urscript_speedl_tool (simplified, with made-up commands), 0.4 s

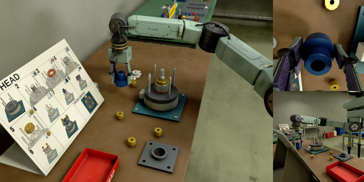R -70 565 955, 1 100 0, 95 -1 -31, 54. Base. Camera 643, 0 55 84, 100 1 0

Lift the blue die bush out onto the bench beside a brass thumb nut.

speedl(in_tool([0.000, -0.008, 0.118, 0.00, 0.00, 0.00]), a=5)
rq_move(163)
set_base([0.000, 0.000, 0.000])
